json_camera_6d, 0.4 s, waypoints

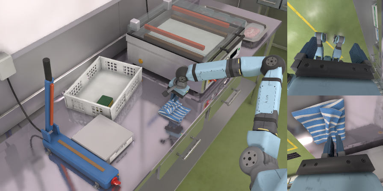R 162 11 1711, -17 65 74, -79 -54 30, 10. L -39 491 1015, -1 75 66, -15 -66 74, 94. Camera 2071, 1 -75 -66
{"right": {"position": [0.162, 0.011, 1.711], "rotation": [-0.597, 0.532, -0.601, -0.785, -0.541, 0.301], "gripper": 0.010}, "left": {"position": [-0.039, 0.491, 1.015], "rotation": [-0.989, 0.090, -0.115, -0.146, -0.656, 0.740], "gripper": 0.094}}

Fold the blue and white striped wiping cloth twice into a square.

{"right": {"position": [0.135, 0.012, 1.736], "rotation": [-0.594, 0.531, -0.604, -0.804, -0.421, 0.421], "gripper": 0.007}, "left": {"position": [-0.039, 0.491, 1.015], "rotation": [-0.989, 0.091, -0.115, -0.146, -0.656, 0.740], "gripper": 0.094}}
